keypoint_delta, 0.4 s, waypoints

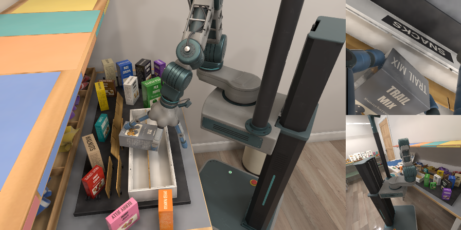R -63 609 647, -28 96 3, -14 -2 -99, 77, tips 0 -48 157, 106 0 152, 0 48 158, -112 0 148. Base. Camera 704, -1 62 79, 100 1 0

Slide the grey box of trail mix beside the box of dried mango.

R495470500505502485509503514t500507499i494500503m500488497r508500505 B500500500
